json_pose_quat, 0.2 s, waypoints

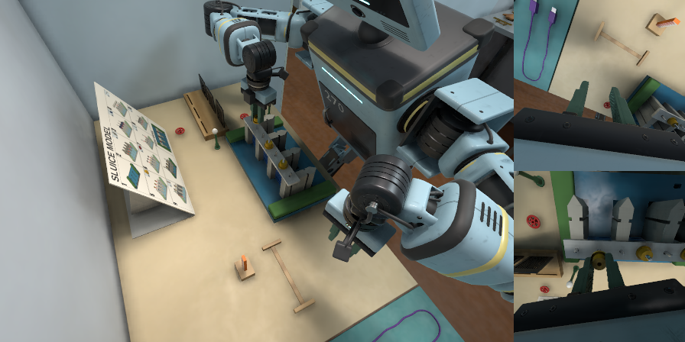R 321 -159 173, 0 -1 -100, -25 97 -1, 21. L 366 327 233, -1 0 -100, 26 -97 0, 36. Base. Camera 628 442 757, -28 -54 -79, -90 44 1
{"right": {"position": [0.321, -0.159, 0.173], "rotation": [0.002, -0.128, 0.992, -0.003], "gripper": 0.021}, "left": {"position": [0.366, 0.327, 0.233], "rotation": [0.001, 0.992, 0.129, -0.003], "gripper": 0.036}, "base": [0.000, 0.000, 0.000]}

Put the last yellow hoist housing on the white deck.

{"right": {"position": [0.321, -0.159, 0.165], "gripper": 0.001}, "left": {"rotation": [0.003, 0.992, 0.130, 0.002]}, "base": [-0.001, 0.000, 0.000]}
